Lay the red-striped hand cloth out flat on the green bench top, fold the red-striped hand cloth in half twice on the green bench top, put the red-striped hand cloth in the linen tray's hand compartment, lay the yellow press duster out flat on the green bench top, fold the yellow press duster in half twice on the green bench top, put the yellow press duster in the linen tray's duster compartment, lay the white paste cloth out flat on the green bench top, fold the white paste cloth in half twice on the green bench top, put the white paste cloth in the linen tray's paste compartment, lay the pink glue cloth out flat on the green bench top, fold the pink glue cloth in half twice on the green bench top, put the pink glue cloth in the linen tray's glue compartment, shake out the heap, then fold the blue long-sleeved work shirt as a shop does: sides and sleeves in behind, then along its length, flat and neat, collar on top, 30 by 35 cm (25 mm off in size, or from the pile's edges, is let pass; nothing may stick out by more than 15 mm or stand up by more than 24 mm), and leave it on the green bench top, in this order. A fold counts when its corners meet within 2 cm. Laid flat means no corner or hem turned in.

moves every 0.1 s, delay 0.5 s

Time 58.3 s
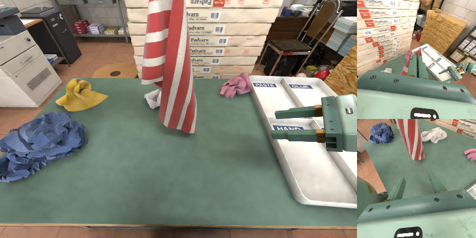C548 R562568305429557542552500586060e643539224 L497492340575533558561500421002e402516288 E500548

hold
hold
hold
hold
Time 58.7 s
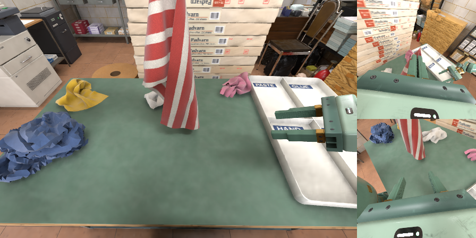C548 R562568305429557542552500586060e643539224 L497492340575533558561500421002e402516288 E500548

hold
hold
hold
hold
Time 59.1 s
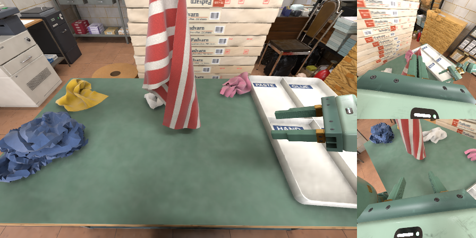C548 R562568305429557542552500586060e643539224 L497492339575533558561500421002e402516288 E500548

hold
hold
hold
hold
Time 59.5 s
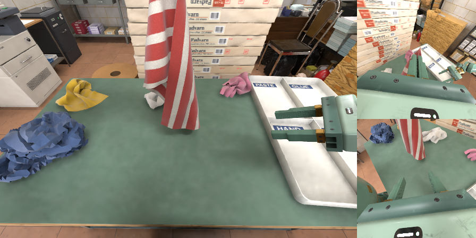C548 R562568305429557542552500586060e643539224 L497492340575533558561500421002e402516288 E500548

hold
hold
hold
hold
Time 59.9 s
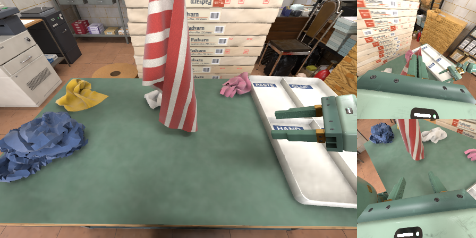C548 R562568305429557542552500586060e643539224 L497492339575533558561500421002e402516288 E500548

hold
hold
hold
R499499499500501500500 L500499500
